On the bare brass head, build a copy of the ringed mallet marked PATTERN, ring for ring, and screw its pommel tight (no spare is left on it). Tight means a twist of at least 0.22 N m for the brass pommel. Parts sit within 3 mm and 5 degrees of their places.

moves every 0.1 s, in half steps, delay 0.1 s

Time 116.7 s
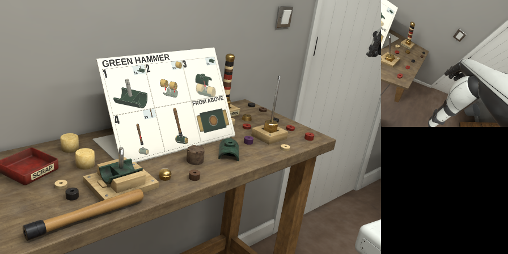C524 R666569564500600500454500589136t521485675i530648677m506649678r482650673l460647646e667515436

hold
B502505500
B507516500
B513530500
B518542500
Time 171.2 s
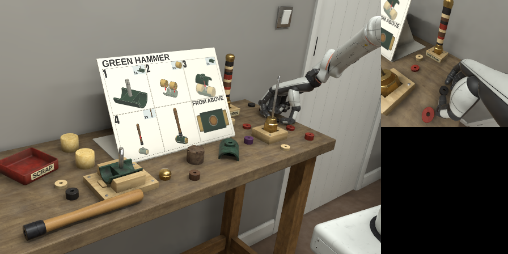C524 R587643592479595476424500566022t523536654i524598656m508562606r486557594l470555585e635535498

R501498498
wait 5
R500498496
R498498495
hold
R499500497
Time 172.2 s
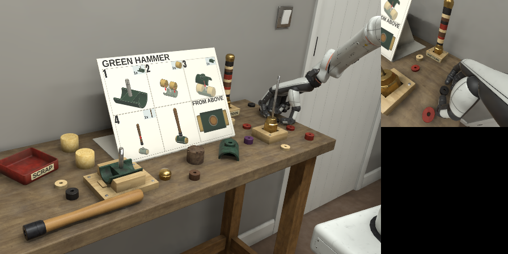C524 R587643591479595476424500566022t523536654i524598656m508562606r486557594l470555585e635535498

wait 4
R500500496
hold
hold
hold
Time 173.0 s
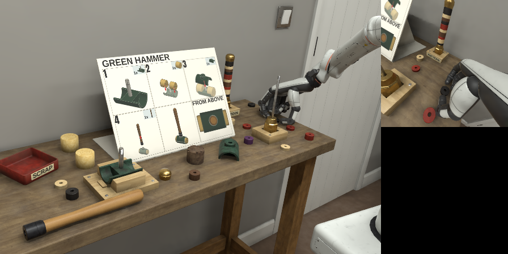C524 R587643591479595476424500566022t523536654i524597656m508562606r486557594l470555585e635535498

Rt501505500i501495500
hold
Ri501495500
Ri500495500
Rt500501500
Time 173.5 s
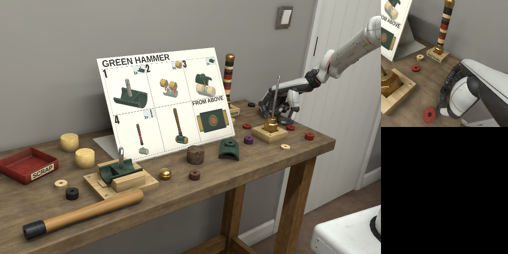C524 R587643591479595476424500565015t524541654i525592656m508562606r486557594l470555585e635535498

R501500498t500502500i500495500
Rt500503500i500495500
Rt500500501i500500501
Rt500501499i500499499m500500499r500500499l500501499
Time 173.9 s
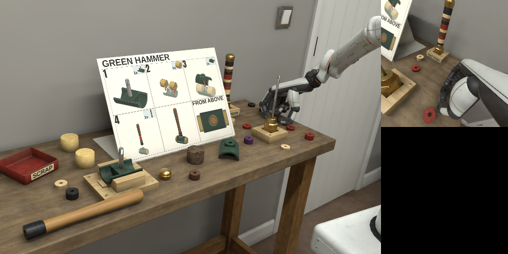C524 R587643591479595476424500566012t524542655i525588657m509562606r486557594l470555585e635535498

R499502497t500503498i500497498m500500496r500500496l500500497
Rm500499495r500500496l501500496
Rt501504499i501496499m500500495r500500496l501501496
Rm500500495r500500496l501501496
Rm500500496r500500496l501501496
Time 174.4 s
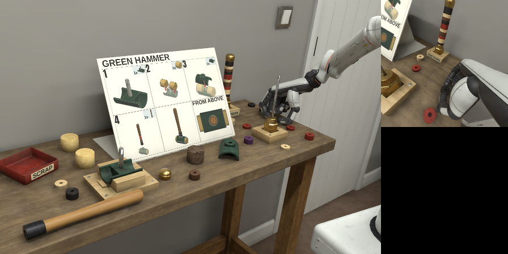C524 R587643591479595476424500566010t524543653i525588656m509561600r486557590l470556581e635535498

Ri500496499m500500496r500501496
R501496498m500500496r500501496l500501497
R501492498m500500496r500501496l500501497
R501486498m500501496r499501496l500501497
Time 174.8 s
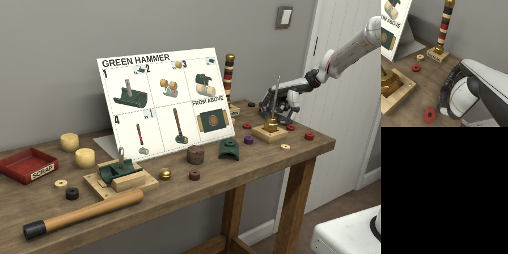C524 R587643591479595476424500565010t525543654i525588656m509561595r486558585l470557576e635535498

R501482498t500502500i500498500m500502498r499502498l500501499
R501486498m500501501r499502501l500500501
R501492498m500500504r500501503l501499503
Rr500500503l501499503
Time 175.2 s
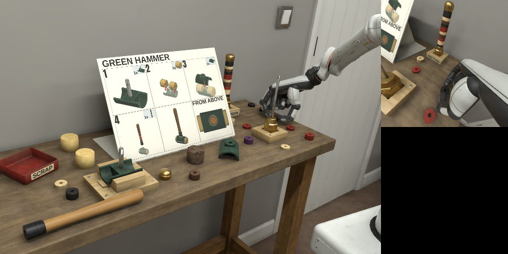C524 R587640591479595476424500566012t524542654i525588657m509563592r486559582l469558574e635534497

Rt500503500i500497499m500500503
Rt500502500i500498499
Ri500498500m500499510r500498509l500498508
Rt500504501i501496501
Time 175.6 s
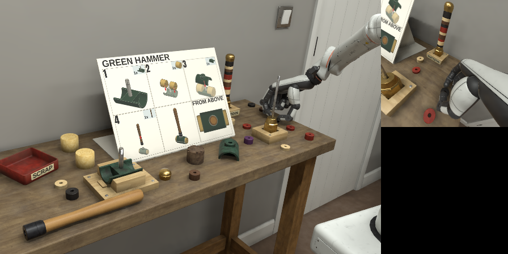C524 R587640591479595476424500566007t525546654i525585656m509562596r486559585l470557577e635534497

Rt500504501m500500507
Rt500504500i501495500
Rt500504500i500495500
Rt500504500i500495500
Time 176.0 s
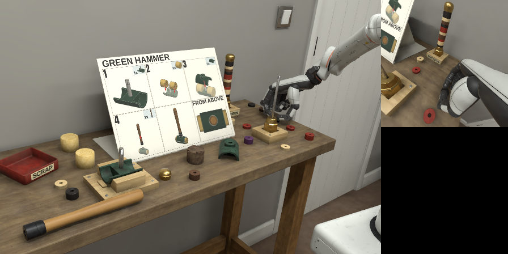C524 R587640591479595476424500565000t525550655i526580657m509562605r486557594l470555585e635534497

Rt499504500i500495500
Rt500501500i500502500
R501496498503498499500t500494499i499510499
R502494501507496499500t500487500i498515499
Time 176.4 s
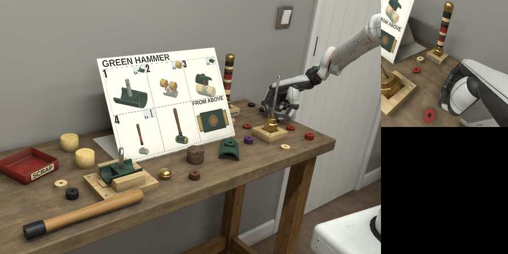C524 R587640591479595476424500565000t524553655i526578657m509562605r486557594l470555585e635534497

R502490501511494496500t499483502i497517500
R502488501514492493500i498511500
R501490503518490493500
R502492501519488491500t500499499
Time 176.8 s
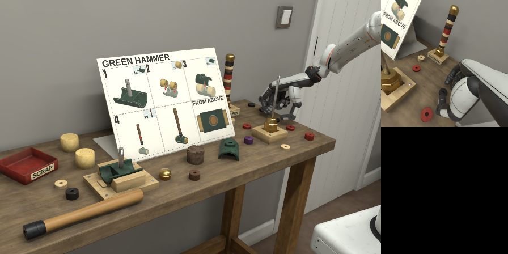C524 R587639592484597483421497561022t524536656i524597657m509562605r486557594l470555585e635532495

R501494498519486491500t500500498
R499498497519484491500
R499500497517486490500
R499502497513490490500
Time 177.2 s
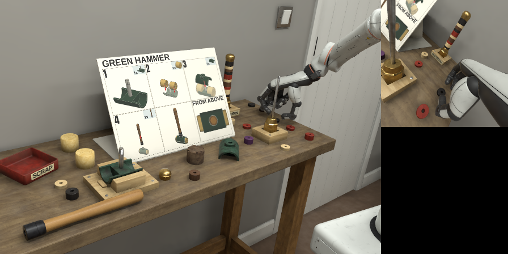C524 R588638593492600496415495552023t524535655i524597656m509562605r486557594l470555585e634530491

R499502497509492493500
R501502498506494496500
hold
hold
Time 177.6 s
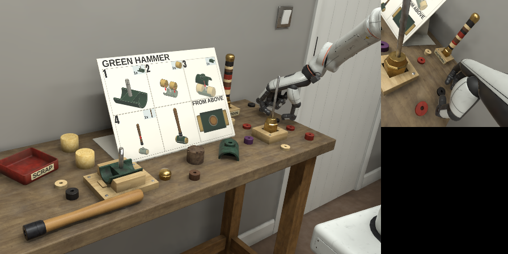C524 R588639593496600502412496547023t524535655i524597656m509562605r486557594l470555585e633529490

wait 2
R499498497
R497502497
R497504497
R499508497
R501508498
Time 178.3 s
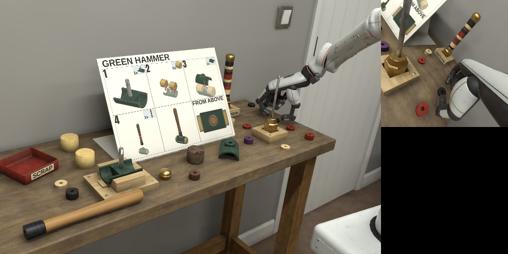C524 R587640593496600502412496547023t524535655i524597656m509562605r486557594l470555585e633529490

R501510498
R501508498
R501506498
R501504498
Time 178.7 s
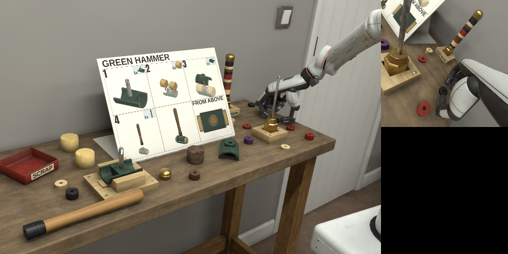C524 R587642593496600502412496547023t524535655i524597656m509562605r486557594l470555585e633530491

R501504498
R501502498
R501504498
hold
R501498498
Rt500500501
hold
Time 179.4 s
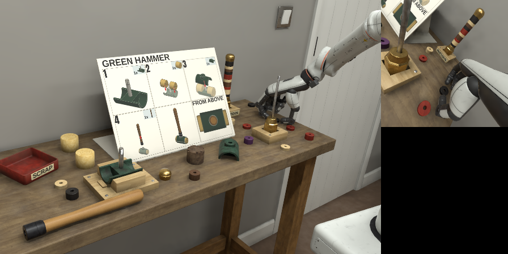C524 R587643593496600502412496547022t524536654i524597656m509562605r486557594l470555585e633530491

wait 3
Rt501505500i501496500
Ri501495500
Ri501495500
Rt500502500i500495500
Ri500495500
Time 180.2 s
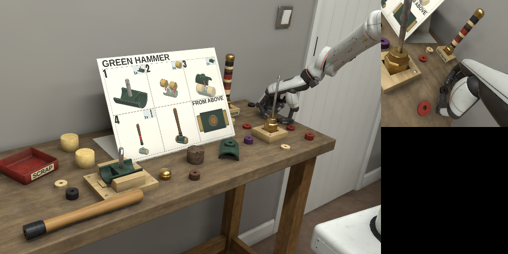C524 R588643593496600502412496547016t524540654i525593656m509562605r486557594l470555585e633530491

Rt500502500i500495500
Rt500503500i501495500
Rt500499500i500499499
R501500498t500502499i500498498m500500497r500500498l501501498
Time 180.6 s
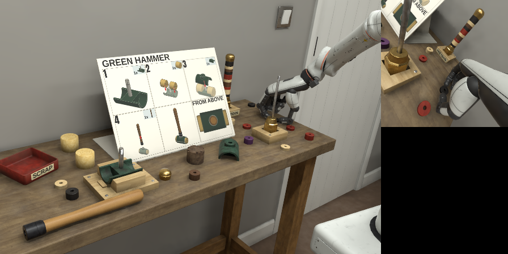C524 R587643593496600502412496547012t524542655i525588657m509562605r486557594l470555585e633530491

Ri500497498m500499495r500500496l501501496
R501500498t501504499i501496499m500500495r500500496
Rm500500495r500500496l501500496
R501502498m500500496r500500496l500501497
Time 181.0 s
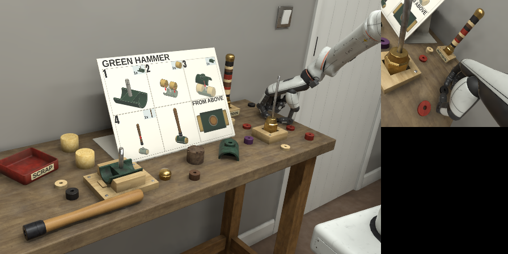C524 R588643593496600502412496547011t524542654i525587656m509561600r486557590l470556581e633530491

Rm500500496r500501496l500501497
Rm500500496r500501496l500501497
hold
Rm500501497r500501497l500501497
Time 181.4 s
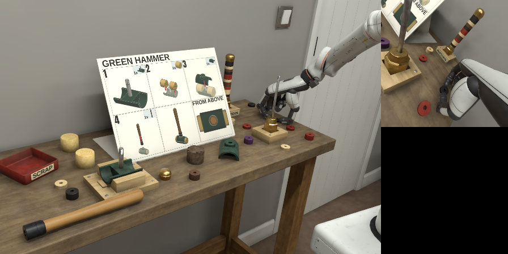C524 R588643593496600502412496547011t524542654i525587656m509561595r486558585l470557577e633530491

hold
hold
Rm500501499r499502499
hold
R499500497
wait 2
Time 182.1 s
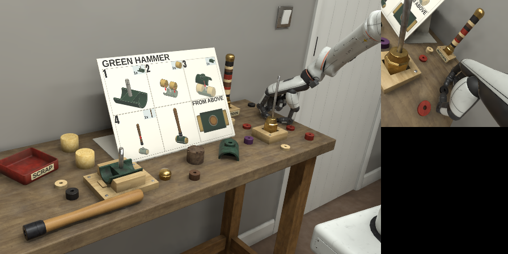C524 R587643593496600502412496547012t524542654i525587656m509563591r485560582l469558574e633530491

R501494498
R501490498
R501486498
R501484498
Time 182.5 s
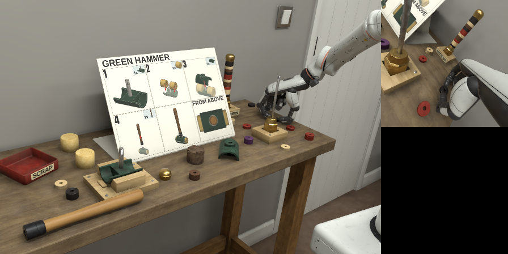C524 R587642593496600502412496547012t525542654i525587656m509563591r485560582l469558574e633530491

R501488498
hold
hold
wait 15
R501484498
